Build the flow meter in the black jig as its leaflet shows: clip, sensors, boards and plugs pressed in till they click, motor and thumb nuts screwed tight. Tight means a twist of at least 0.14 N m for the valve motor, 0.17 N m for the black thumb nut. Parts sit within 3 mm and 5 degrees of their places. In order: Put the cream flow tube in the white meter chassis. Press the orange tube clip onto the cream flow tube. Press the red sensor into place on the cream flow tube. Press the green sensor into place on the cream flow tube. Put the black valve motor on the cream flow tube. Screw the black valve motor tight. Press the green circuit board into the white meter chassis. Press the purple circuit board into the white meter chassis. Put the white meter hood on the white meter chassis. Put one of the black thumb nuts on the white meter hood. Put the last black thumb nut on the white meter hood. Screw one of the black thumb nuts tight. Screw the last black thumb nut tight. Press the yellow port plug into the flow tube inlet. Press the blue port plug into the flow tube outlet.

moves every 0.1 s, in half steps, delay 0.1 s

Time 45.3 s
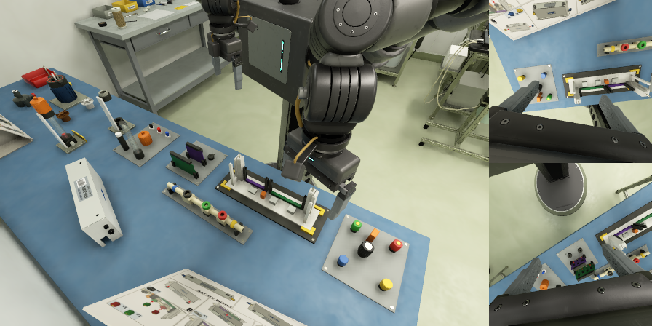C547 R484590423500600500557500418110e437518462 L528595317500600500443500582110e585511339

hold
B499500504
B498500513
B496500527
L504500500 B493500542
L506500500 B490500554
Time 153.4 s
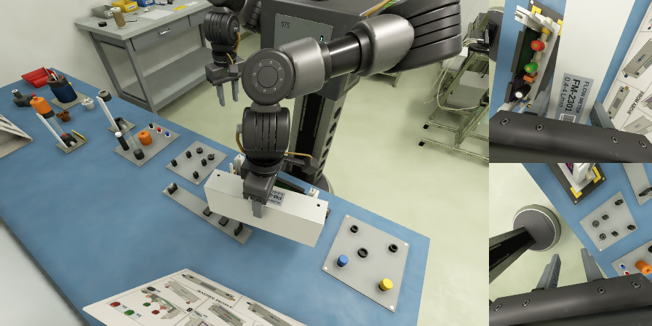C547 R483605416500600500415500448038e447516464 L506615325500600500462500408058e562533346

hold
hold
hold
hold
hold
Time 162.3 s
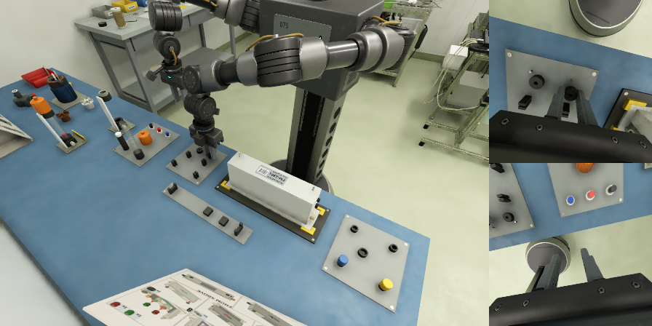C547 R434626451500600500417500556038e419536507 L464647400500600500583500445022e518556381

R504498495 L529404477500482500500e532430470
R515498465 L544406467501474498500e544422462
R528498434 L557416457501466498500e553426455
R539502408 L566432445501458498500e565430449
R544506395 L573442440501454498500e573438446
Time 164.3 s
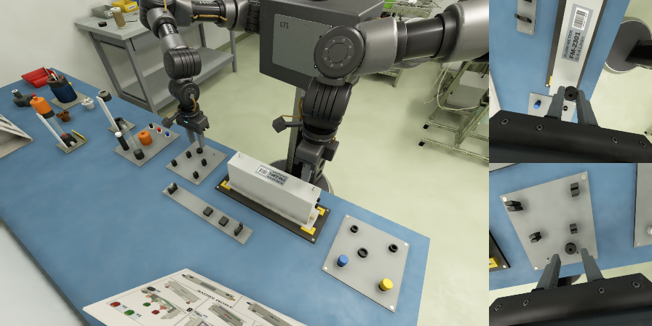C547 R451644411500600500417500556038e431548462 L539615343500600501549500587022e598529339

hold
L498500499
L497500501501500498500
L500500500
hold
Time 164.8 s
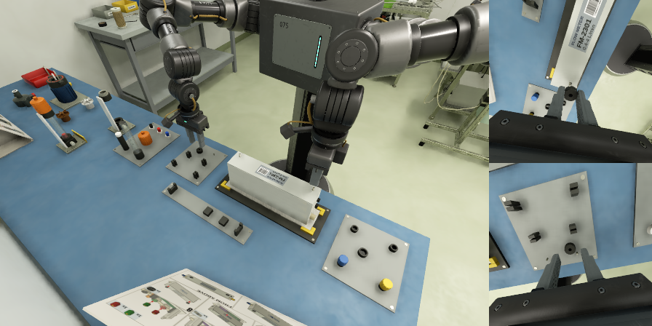C547 R451644411500600500417500556038e431548462 L540615342501600500546499589022e599530338

R502510501
R504528502
R504542502
R502546501
R500536500500500500476
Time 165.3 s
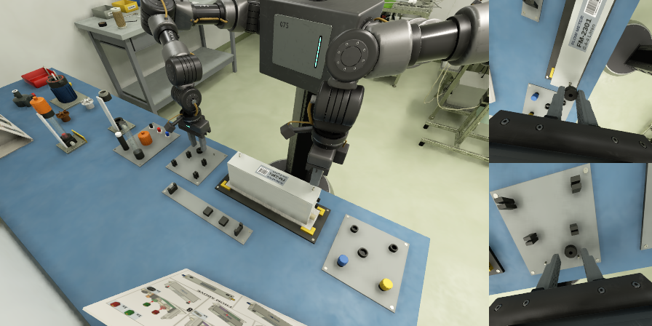C547 R452651411500600500417500556038e430553461 L540615341501600500546499589022e599530338

hold
hold
hold
hold
R500500500
R500484500
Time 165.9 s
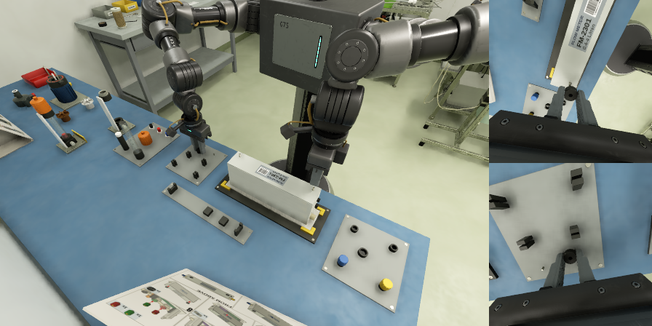C547 R452654411500600500417500556022e430555460 L540615341501600500546499589022e599530338

R503454499500498500500
R511428489500486500500
R529420477500468500500
R541428463500450500500
R549444456502442501500
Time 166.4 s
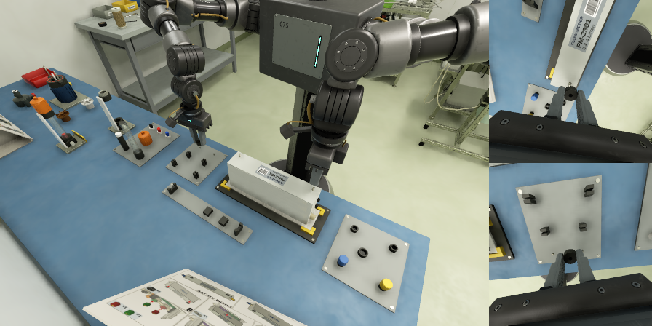C547 R457638407500600499408500539022e434544459 L540615342501600500546499589022e599530338

R551456452500438500500e553458457
R552464453500438500500
R552468454500438500500
R552474454500438500500
R550474454498438499500
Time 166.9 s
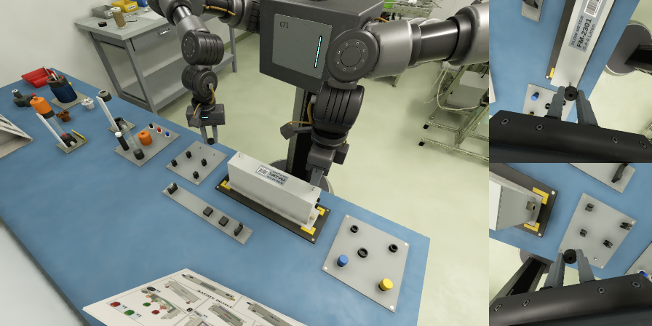C547 R470628395500600500401500484022e448535448 L540615342501600500546499589022e599530338

R551472452500438500500
R550468454500438500500
R552466453500436500500
R552466454500438500500
R552466454500438500500
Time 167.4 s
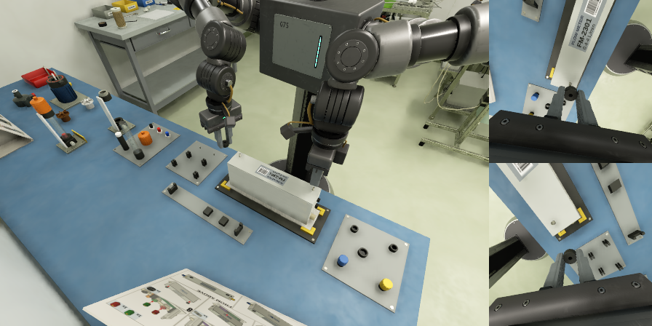C547 R483621383500600500425500434022e465529439 L540615341501600500546499589022e599530338

R546468457498442499500
R542474461498448499500
R529482473500464500500
R514492488500482500500
hold
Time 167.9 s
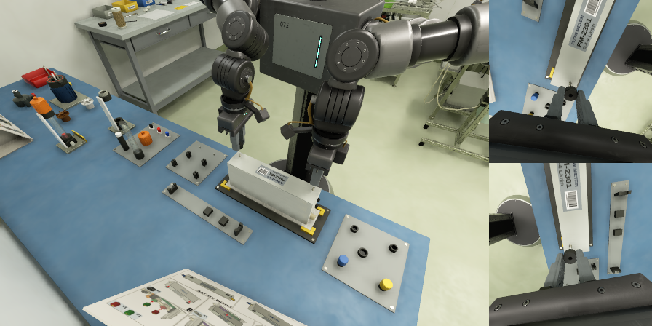C547 R492615374500600500454500411022e478526435 L540615341501600500546499589022e599530338

hold
hold
hold
R501514503 L501514498
R500530504 L501530498
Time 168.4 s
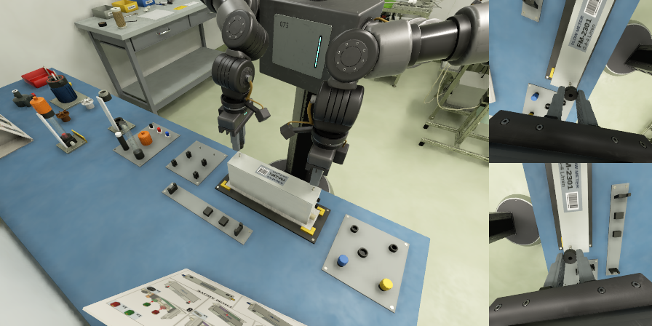C547 R492616375500600500455500411022e477526435 L540616341501600500546499589022e599530338

R498536504 L500536500
R497530501 L500530500499500502500
R497526501 L500526500
R499524502 L502524501
R501520503 L501516503
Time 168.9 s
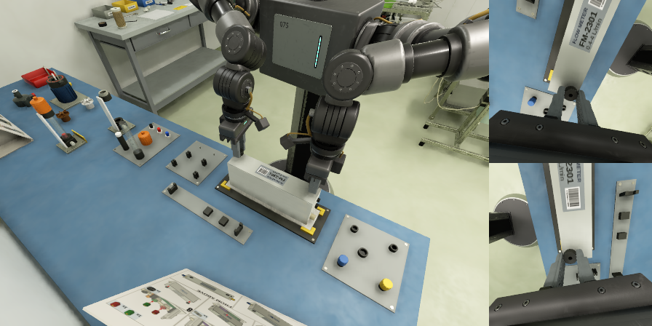C547 R492622375500600499454499411022e475530434 L541623341500600500546500589022e598535336

hold
hold
hold
hold
R500502504502544501500 L497500501500540500500e498492504
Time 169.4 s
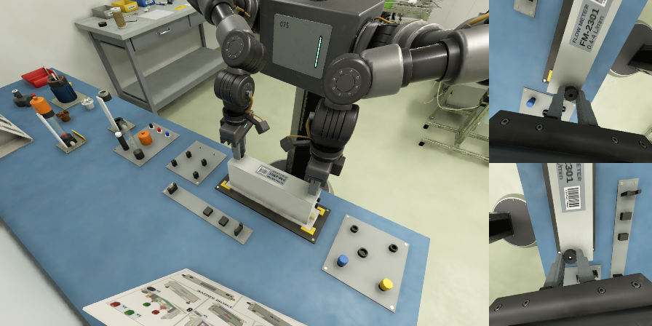C547 R492624375500600499454499411022e475531433 L541624341500600500546500589022e598535336

R498502504503586499500 L497500501500582500500
R498502504501608498500 L497500501500602500500
R498502504500610500500 L499500502500604500500e498492504
R498502504500612500500 L499500502500604500500
R498502504500612500500e489522495 L499500502500606500500
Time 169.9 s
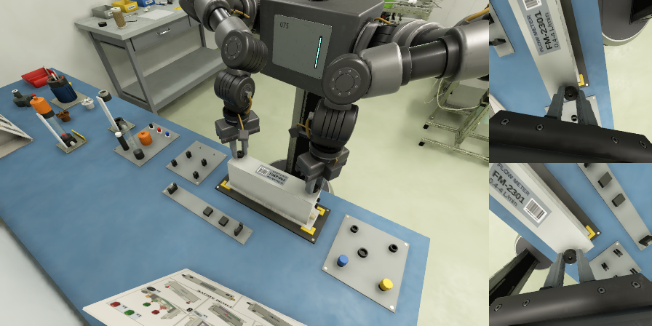C547 R492624375500600499403500477022e472538432 L540624341500600500596500528022e597533337

R498502504500612500500e497508497 L499500502500606500500
R498502504500612500500 L501500503500604500500
R498502504502612501500e501504498 L501500503502604501500e500490504
R497502503503612499500e504496500 L501500503502604501500
R497502503501612498500e500498500 L502500501500604500500
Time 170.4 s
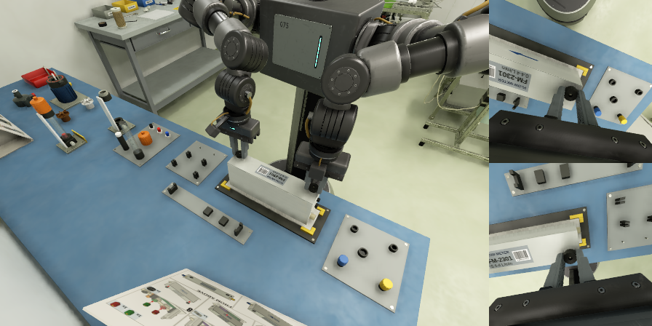C547 R492624375500600500426500568022e471539432 L540624341500600500579500439022e597531338

R496502505500612500500e497502501 L503500503500604500500e504512495
R496502505500612500500e498502499 L504500502500604500500
R496502505502612501500e500500500 L502500501501604498500
R496502505502612501500e500500500 L504500502501604498500
R496502505502612501500e500502500 L504500500501604498500
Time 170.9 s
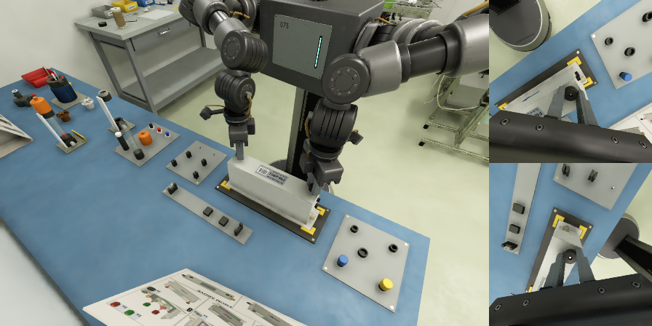C547 R492624374500600499515501599022e471539432 L540624341500600500500500400022e597531338

R496500505502612501500e498506499 L504500500500604500500
R497500507502612501500e500500500 L504498500501604498500e504512495
R497500507502612501500e498494504 L504498500501604498500
R497500507503612499500e497498501 L503498499500602500500
R497500507503612499500e500500500 L503498499498602499500
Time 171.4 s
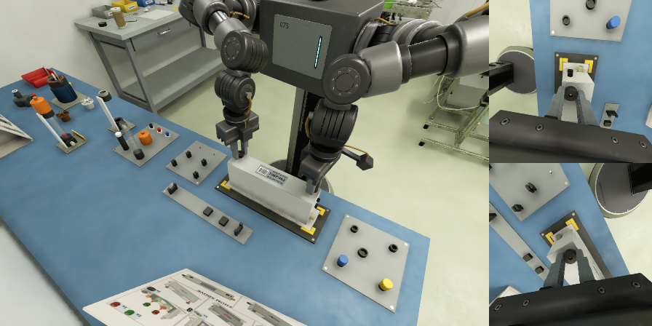C547 R492624374500600499590500543022e471539432 L540624341499600501420500440022e597531338

R497500507502612501500e498506499 L503498499498604499500
R499500508503612499500e498504499 L503498499498604499500
R500500506503604499500e496506500 L503498499498596499500
R500500506503568499500 L503498499500564500500
R500500506503528499500
